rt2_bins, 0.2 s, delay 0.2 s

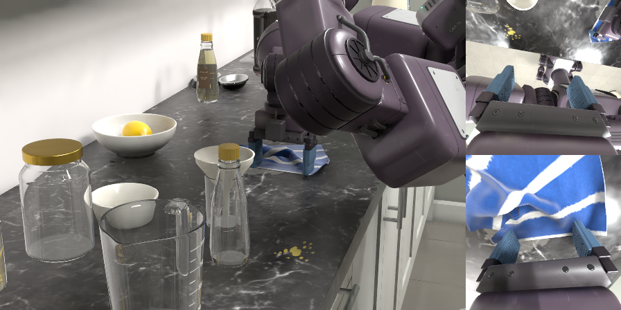R 566 62 14, 1 -1 -100, -100 9 -1, 94. L 455 266 287, 0 0 -100, 0 -100 0, 94. Camera 195 1401 488, 31 -90 -31, -94 -33 -1

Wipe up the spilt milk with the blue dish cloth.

0 153 134 128 128 128 128 0 128 128 128 128 128 128 0
